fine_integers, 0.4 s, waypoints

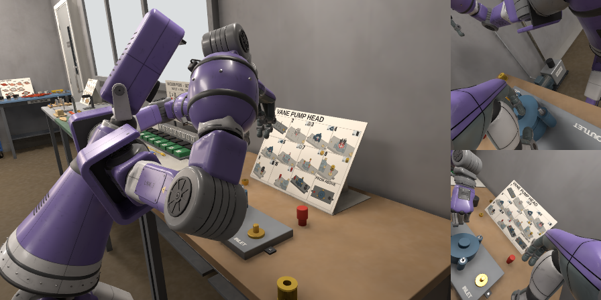R 332 -300 322, 1 0 -100, 91 42 1, 52, tips 15 13 124, 23 80 125, 6 81 125, -10 40 66. L 349 -2 134, -1 -3 -100, 35 94 -3, 13, tips 18 -27 107, 18 -67 108, 7 -44 74, -10 -40 66. Base. Camera -54 -909 517, 43 85 -30, 88 -47 -7
33199,-29977,32180,16839,26477,55,5227,1514,1320,12445,2312,8032,12539,575,8064,12548,-978,4030,6580,34941,-184,13385,-5634,-30865,430,1330,1786,-2693,10661,1753,-6675,10800,659,-4372,7415,-975,-3998,6596,0,0,0

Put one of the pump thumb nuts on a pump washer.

33221,-29969,32160,16841,26479,43,5271,1544,1240,12449,2316,8044,12541,578,8065,12544,-983,4071,6534,46234,9607,14127,1396,-31351,292,1319,1740,-2646,10662,1726,-6615,10793,660,-4368,7365,-977,-4020,6555,4,1,0
